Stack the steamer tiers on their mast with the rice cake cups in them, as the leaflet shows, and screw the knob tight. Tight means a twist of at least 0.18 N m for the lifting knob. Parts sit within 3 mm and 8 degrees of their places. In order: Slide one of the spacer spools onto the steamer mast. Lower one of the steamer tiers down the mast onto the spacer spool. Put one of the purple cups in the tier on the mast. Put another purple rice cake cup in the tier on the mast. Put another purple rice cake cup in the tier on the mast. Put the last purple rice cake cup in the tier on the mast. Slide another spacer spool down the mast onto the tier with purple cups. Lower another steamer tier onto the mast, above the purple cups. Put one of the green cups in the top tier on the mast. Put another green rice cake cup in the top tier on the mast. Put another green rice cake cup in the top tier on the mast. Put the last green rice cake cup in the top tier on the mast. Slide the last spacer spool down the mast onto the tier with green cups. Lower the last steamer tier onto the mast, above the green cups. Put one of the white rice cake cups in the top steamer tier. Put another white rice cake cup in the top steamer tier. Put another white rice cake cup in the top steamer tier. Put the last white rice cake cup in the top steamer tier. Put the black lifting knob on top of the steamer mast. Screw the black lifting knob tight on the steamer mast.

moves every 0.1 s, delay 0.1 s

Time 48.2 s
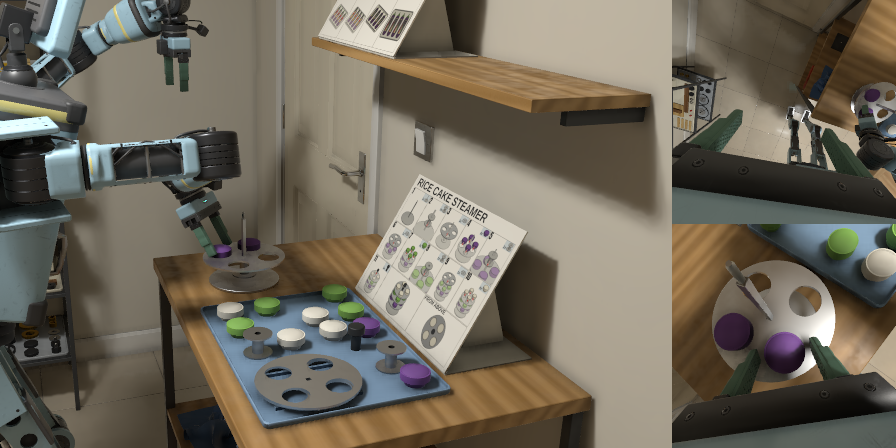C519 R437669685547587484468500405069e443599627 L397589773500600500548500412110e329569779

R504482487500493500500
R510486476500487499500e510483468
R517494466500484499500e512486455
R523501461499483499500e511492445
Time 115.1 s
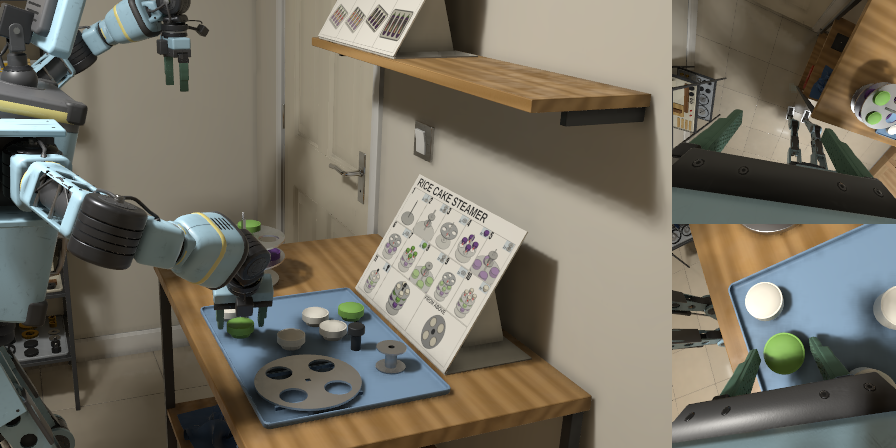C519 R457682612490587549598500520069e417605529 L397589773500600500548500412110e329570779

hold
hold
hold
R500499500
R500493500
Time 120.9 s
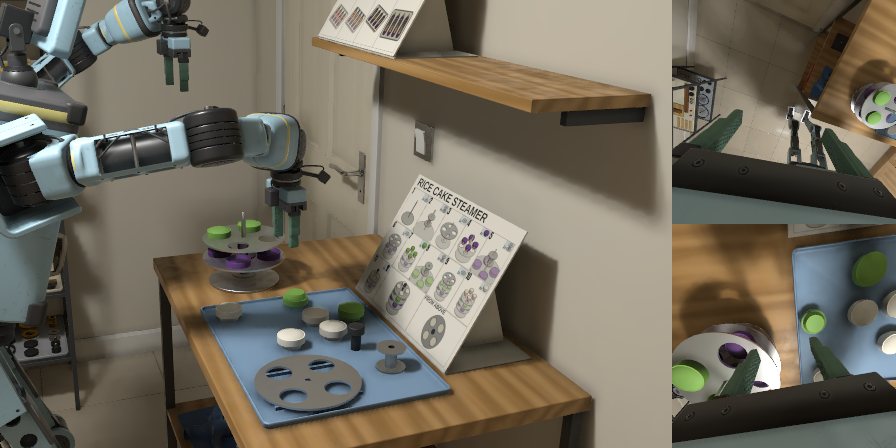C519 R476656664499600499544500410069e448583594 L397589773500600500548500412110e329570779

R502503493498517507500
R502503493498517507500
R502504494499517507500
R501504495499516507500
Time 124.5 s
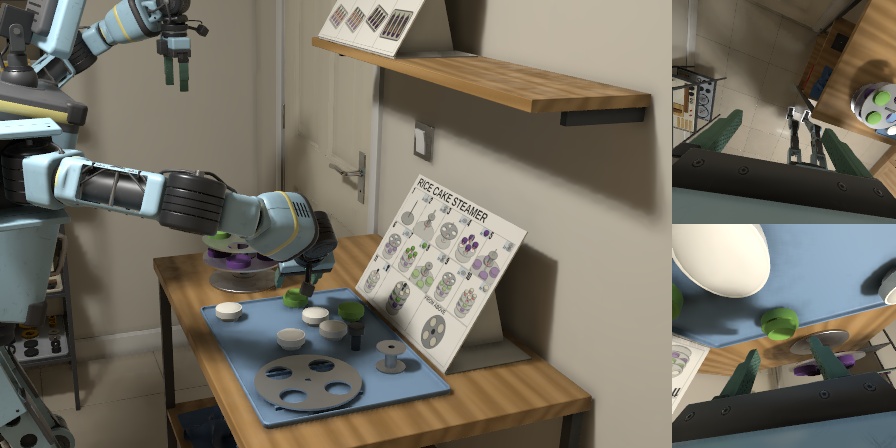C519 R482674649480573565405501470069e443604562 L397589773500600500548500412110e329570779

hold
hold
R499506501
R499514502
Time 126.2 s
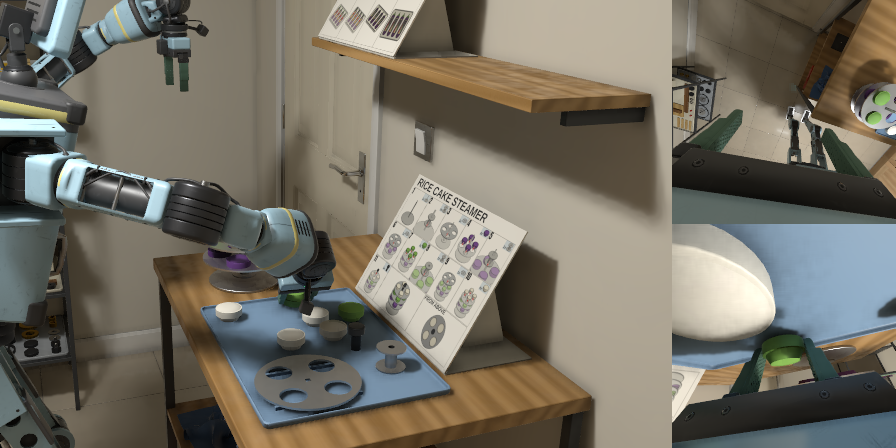C519 R482684650479573565405500470053e444609565 L397589773500600500548500412110e329570779

R500485500
R500479500
R500476500
R500479500
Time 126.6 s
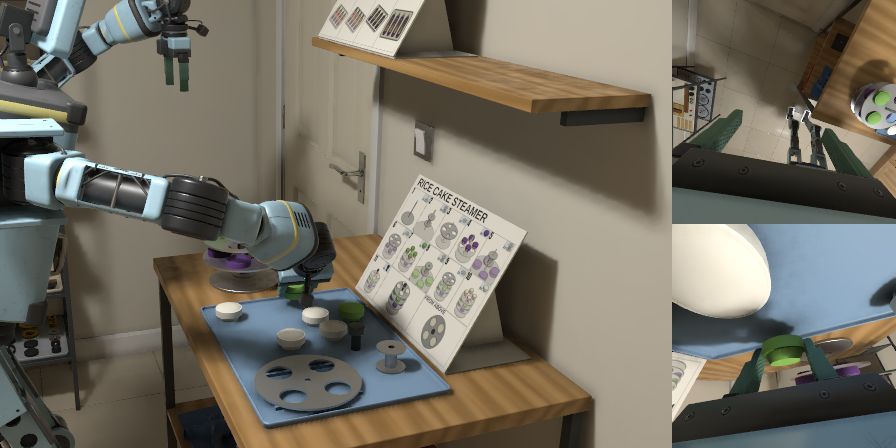C519 R482677650480573565405500470053e443605563 L397589773500600500548500412110e329570779

R500485500
R500492500
hold
hold
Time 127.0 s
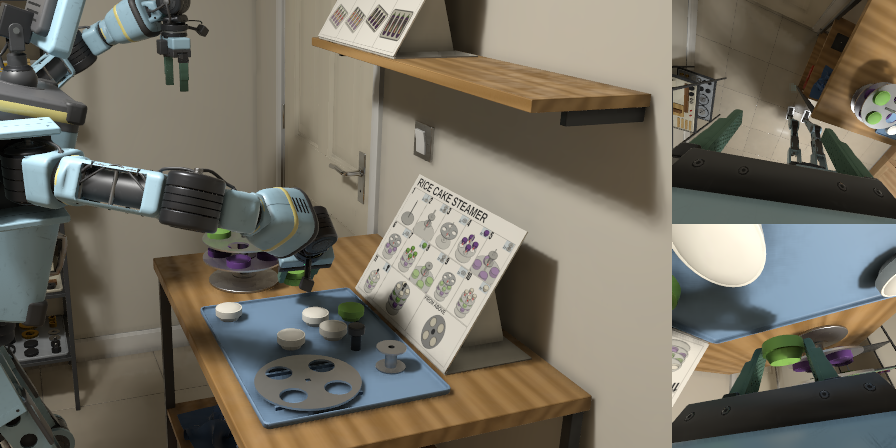C519 R482672650480573565405500470053e443603562 L397589773500600500548500412110e329570779

R499500498498498499500
R497500496495496498500
R496501494492494497500
R495503493489492496500
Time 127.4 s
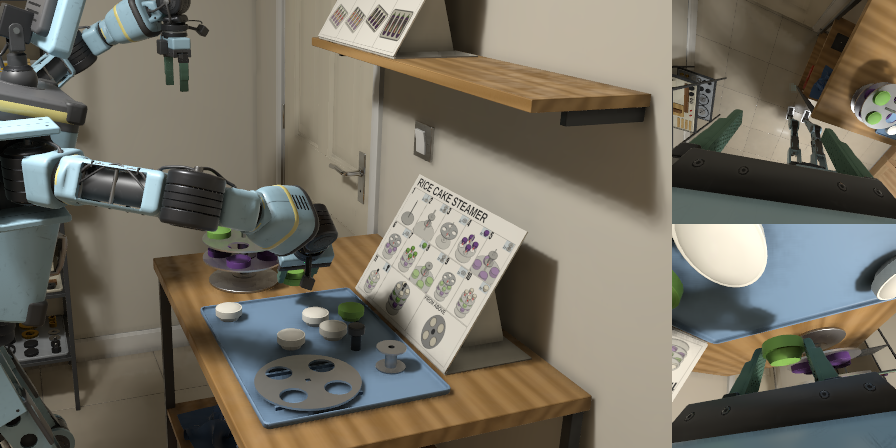C519 R481672649479576562405500467053e443602563 L397589773500600500548500412110e329570779

R494505492487490495500
R494505492486490494500
R495505491486491493500
R496504491486491492500
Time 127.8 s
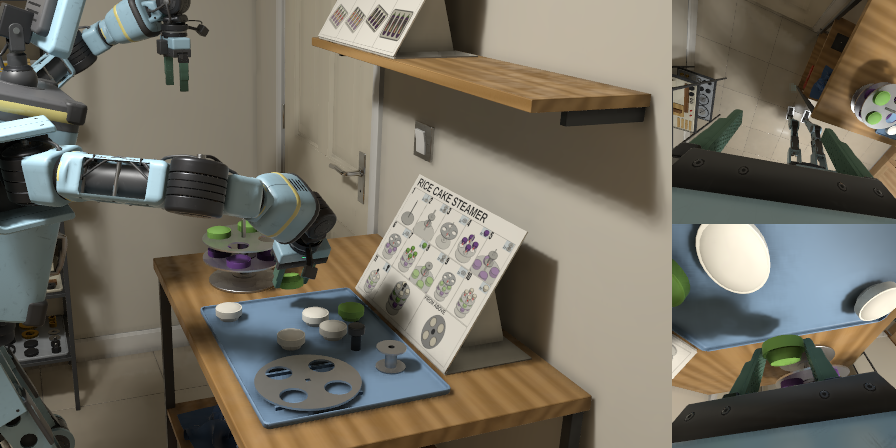C519 R479673646478587544411500455053e445597566 L397589773500600500548500412110e329570779

R496504491486491492500
R497503492486492492500
R497503492486492491500e502492509
R497502492487492490500e501496505
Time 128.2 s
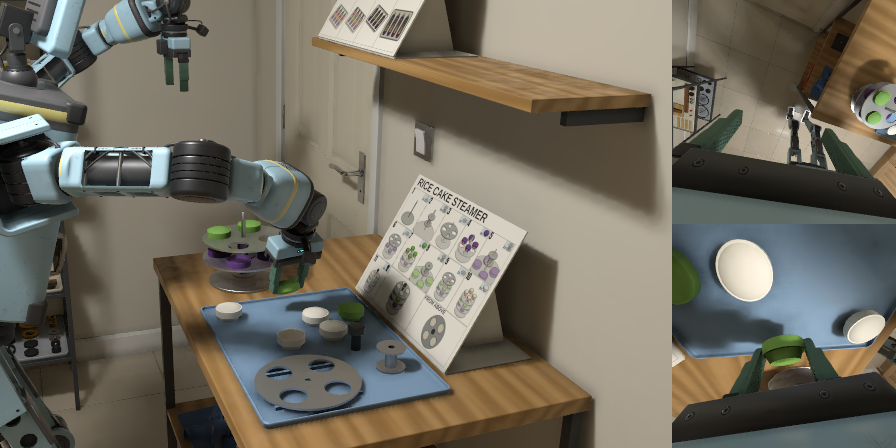C519 R477675642484596523417500444053e446592571 L397589773500600500548500412110e329570779

R498502491487492490500e501498505
R499501492488491490500e501495507
R498503492488491490500e502497508
R498502492488492489500e502500506
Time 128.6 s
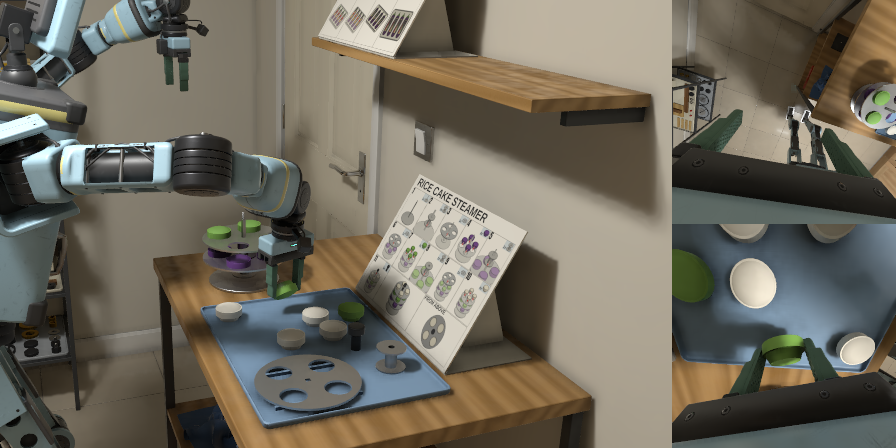C519 R476676638500600500426500433053e446590574 L397589773500600500548500412110e329570779

R498501493489492488500e502500507
R499500494489492488500e501499505
R499501493489491488500e502504506
R499502493489491488500
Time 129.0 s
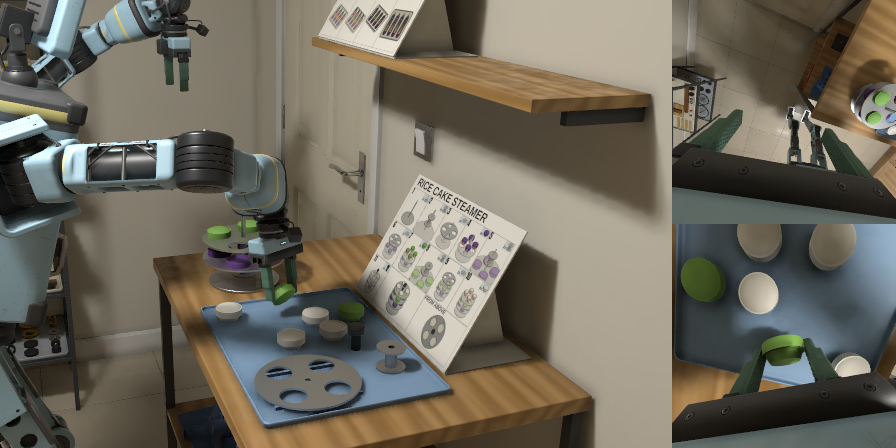C519 R476677635518597485435500424053e447590576 L397589773500600500548500412110e329570779

R499502493490492487500e502504506
R499500494491492487500e501507503
R498500494491492487500e501511502
R499500495492491486500e501511502
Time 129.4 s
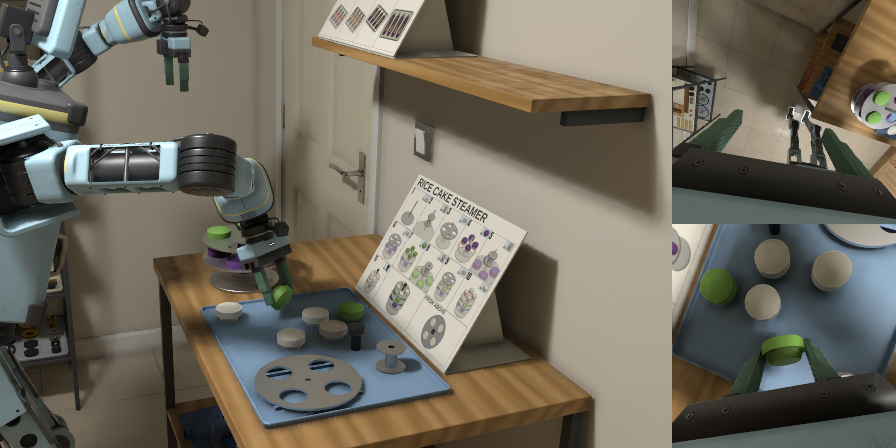C519 R475677632538589475445500416053e447593578 L397589773500600500548500412110e329569779

R498502494492491486500e502510503
R498500494492491487500e502510501
R498499495494491488500e500512498
R498499496495492490500e500509498
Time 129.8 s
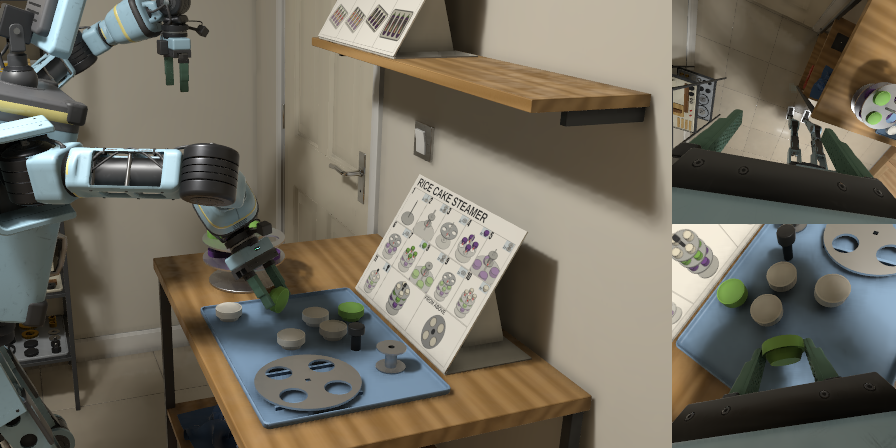C519 R474677630557577472456500410053e448597578 L397590773500600500548500412110e329570779

R498501497497494492500e500505501
R498504497498495495500
R499501499499497497500
hold
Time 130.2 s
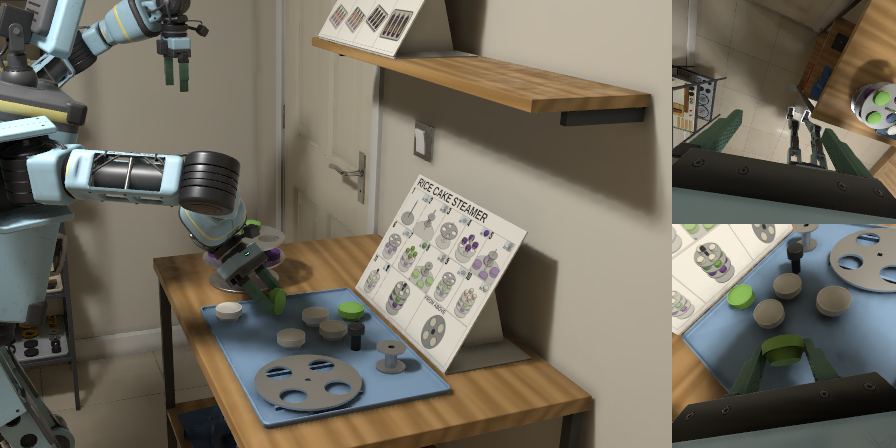C519 R473678629568568475465500406053e448599578 L397589773500600500548500412110e329570779

hold
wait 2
R500504500
R500508500
R500509500
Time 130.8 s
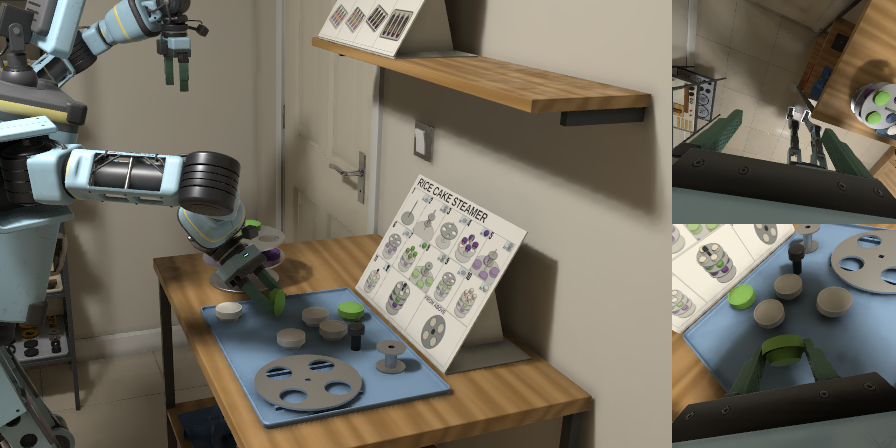C519 R473679628569568475465500406053e448601578 L397589773500600500548500412110e329570779

R500508500
R500505500
hold
hold
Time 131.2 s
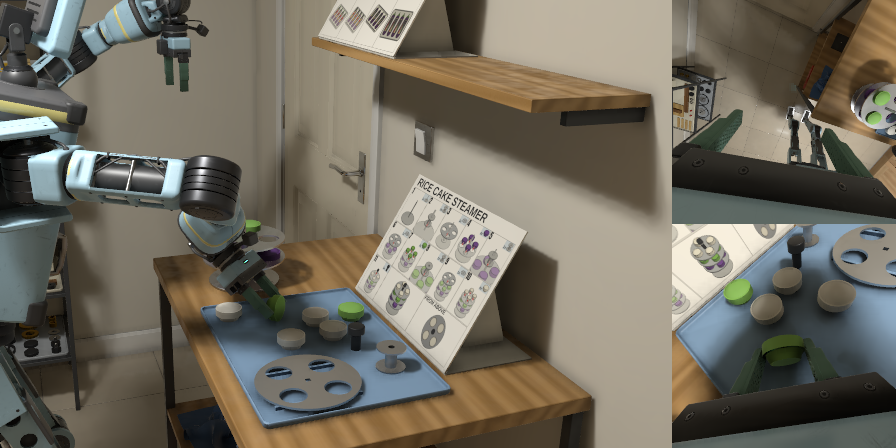C519 R473681628569568475465500406053e448602579 L397589773500600500548500412110e329570779

hold
R500501500500500500516
hold
hold
hold
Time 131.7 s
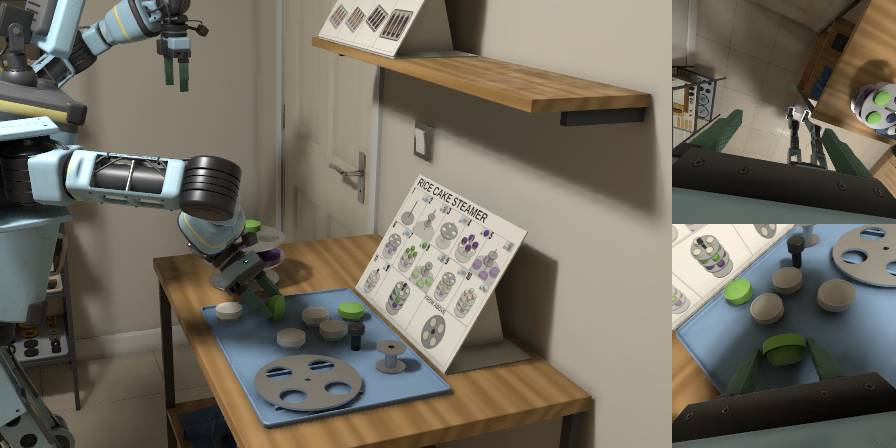C519 R473682628569568475465500406069e448602579 L397590773500600500548500412110e329570779

hold
hold
hold
hold
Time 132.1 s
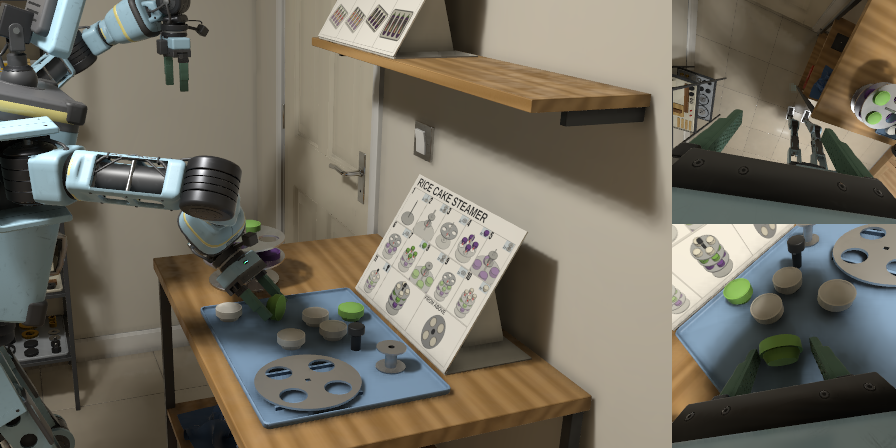C519 R473682628569568475465500406069e448602579 L397589773500600500548500412110e329570779

R500500500501500504500
R500500500502500507500
R500499500504500510500
R500499500505500514500
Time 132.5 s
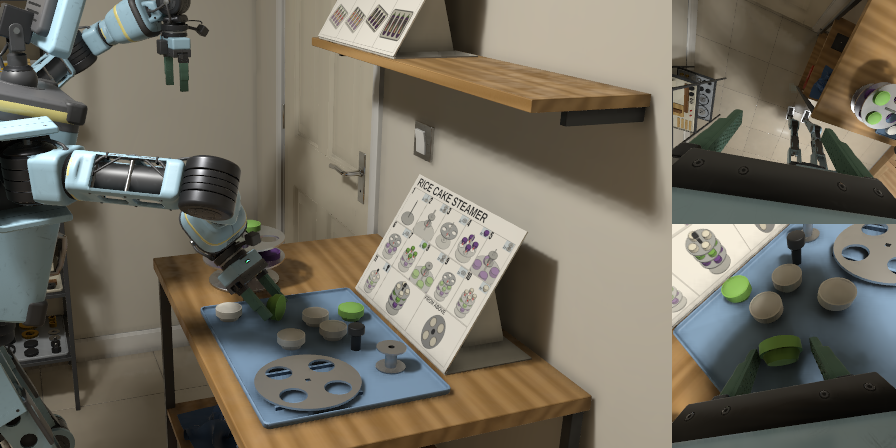C519 R473682628566571476465500406069e448601577 L397589773500600500548500412110e329570779

R500499500506500516500
R500499501507500517500
R500499501507500518500e495492484
R500499500507500518500
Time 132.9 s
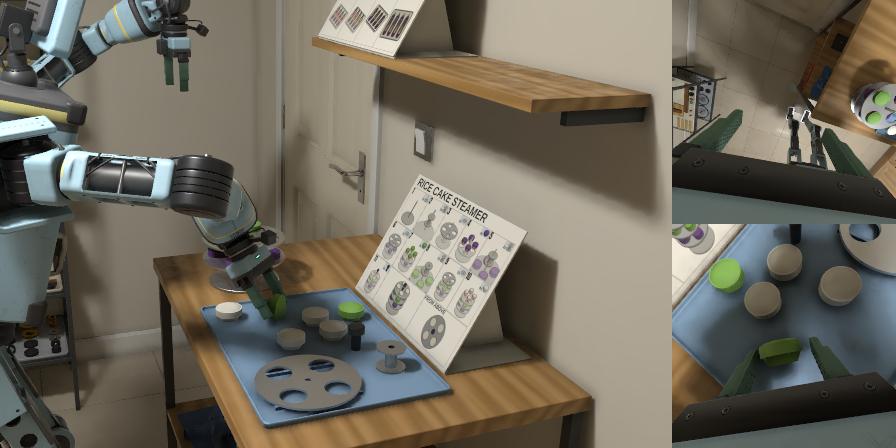C519 R473681629548586482465500406069e446599569 L397589773500600500548500412110e329570779

R500499500507500518500
R500499500507500518500
R500500500506500518500
R500500500506500518500
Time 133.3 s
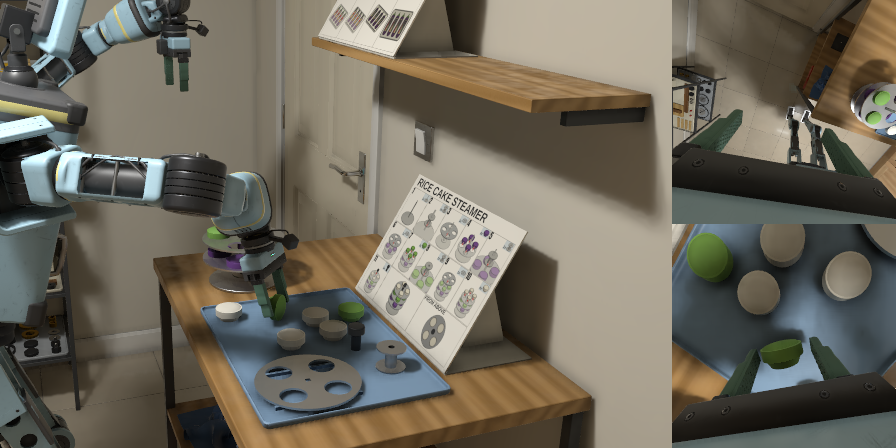C519 R473681629523597492465500406069e444597564 L397589773500600500548500412110e329570779

R501500500507500518500
R501500500507500518500
R500499500507500517500
R500500500506500517500
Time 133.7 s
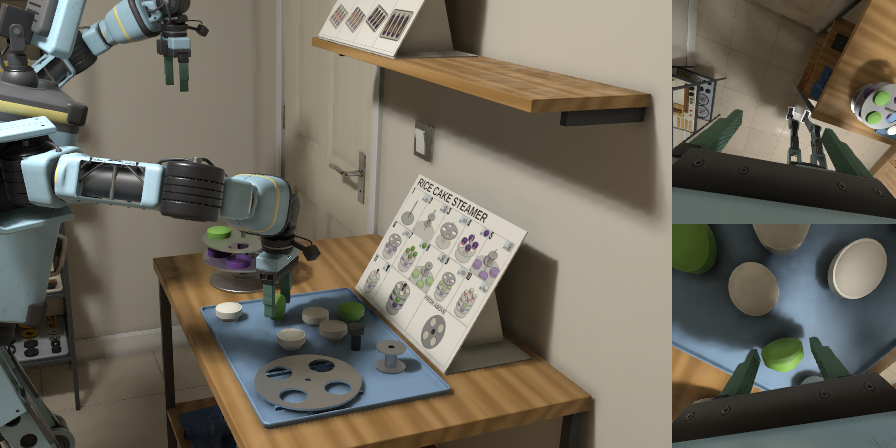C519 R474681629493600502465500406069e443600563 L397589773500600500548500412110e329570779

R501500500506500518500
R501500501507500518500
R501500500507500518500
R500500500507500518500
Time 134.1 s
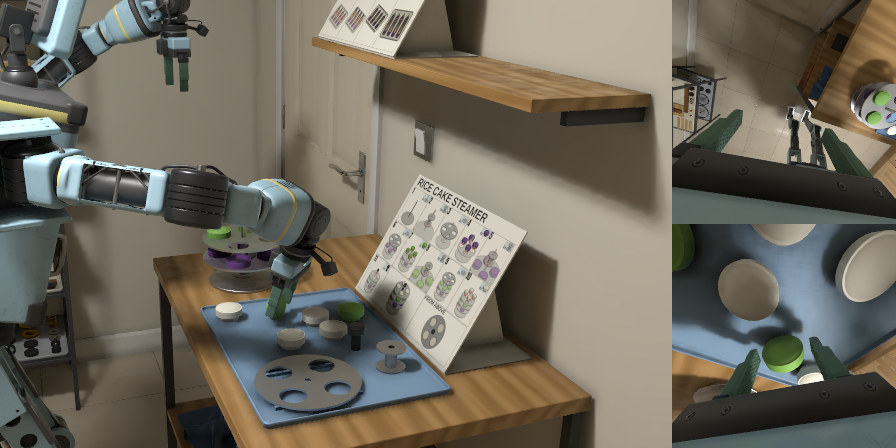C519 R474681629470595511465500406069e444603566 L397589773500600500548500412110e329570779

R500501500506500517500
R501501500506500517500
R501500501506500516500
R500501500505500514500
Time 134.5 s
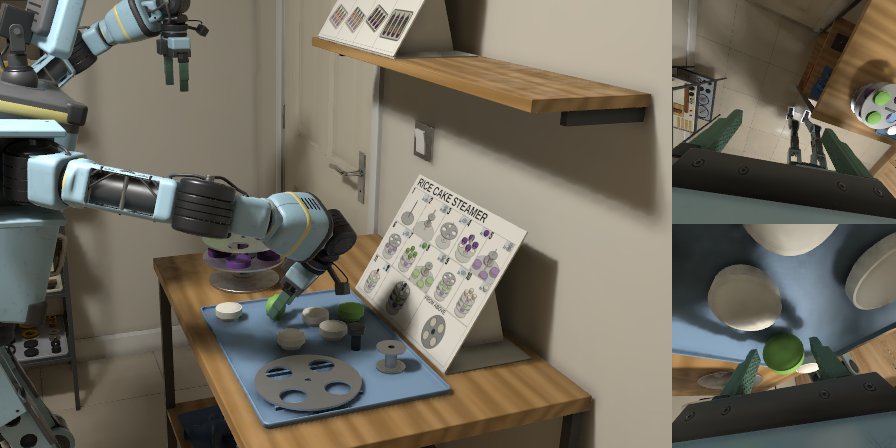C519 R474681629444581520465500406069e447611575 L397589773500600500548500412110e329570779

R500501500504500510500
R500501500503500507500
hold
R500500500500500501500
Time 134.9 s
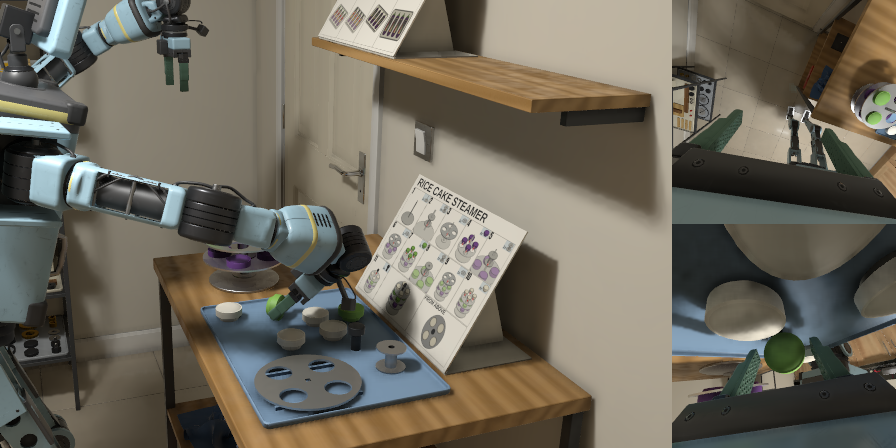C519 R474681629434571525466500406069e447615580 L397589773500600500548500412110e329570779

hold
R500500500
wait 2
R500501500
R501502500500500500481
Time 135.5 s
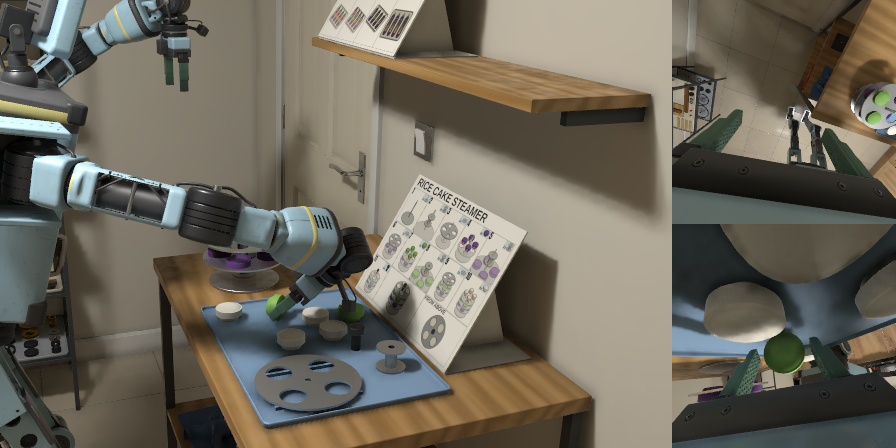C519 R474681629434571524466500406069e447615580 L397589773500600500548500412110e329570779

hold
hold
hold
R500499500
R500493500500500500496
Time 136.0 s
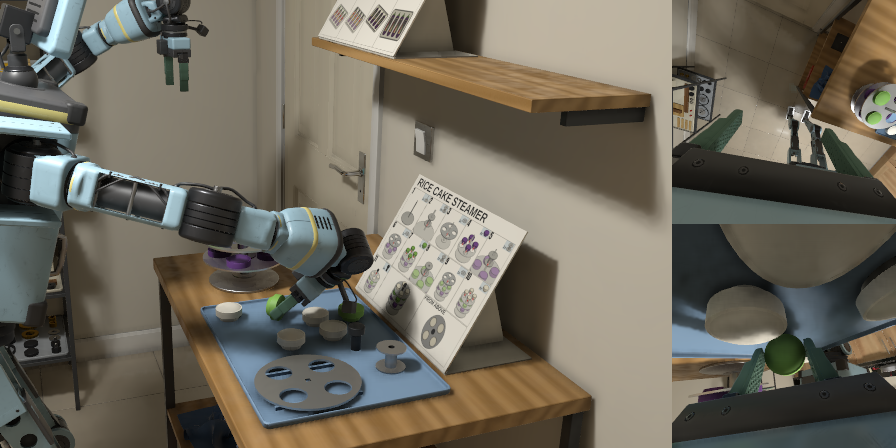C519 R475682629434571524466500406054e447616581 L397589773500600500548500412110e329570779

R500485500
R500478500
R499476500
R500479500
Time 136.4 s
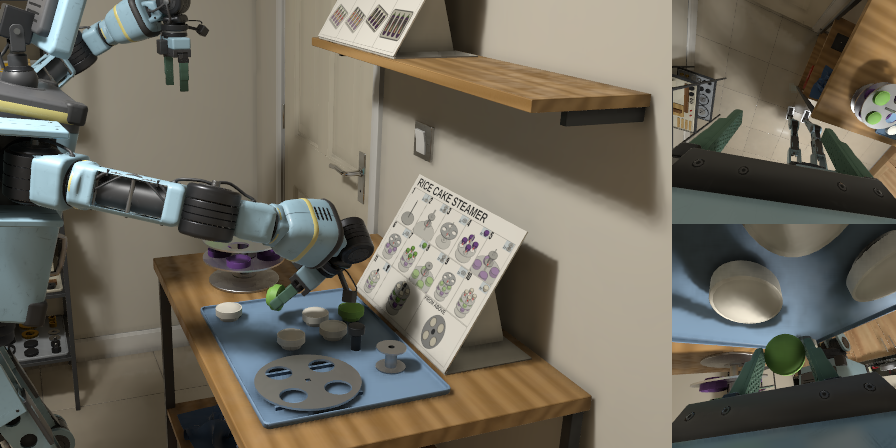C519 R475675629434571525465500406054e447613579 L397589773500600500548500412110e329570779

R500485500
R500492500
R500497500
hold
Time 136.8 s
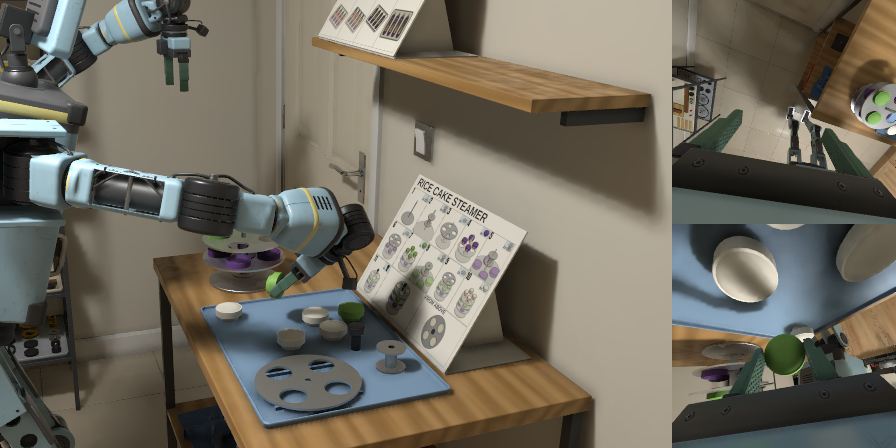C519 R475669629434571525465500406054e447609577 L397590773500600500548500412110e329570779

hold
hold
R499495503499499498500
R498490508498497495500e500486499
R497488513497496491500
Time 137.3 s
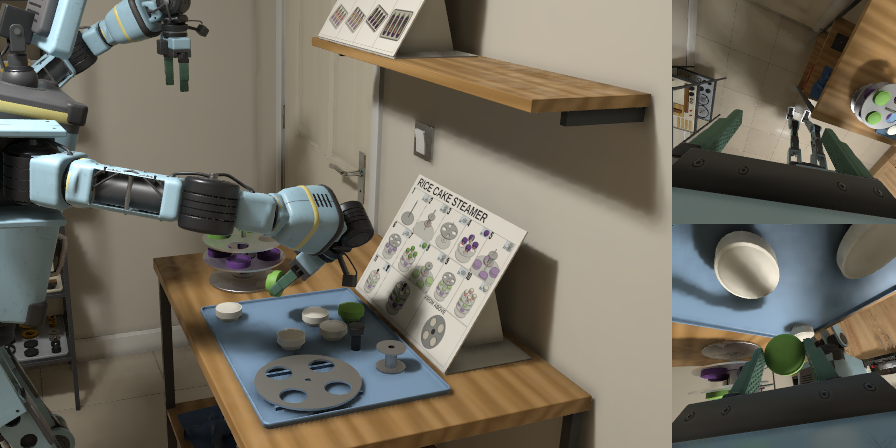C519 R474667630436573522467500405054e448607576 L397589773500600500548500412110e329570779

R495490517496495488500
R495492518496494486500
R497491519496494485500
R497491518496494484500
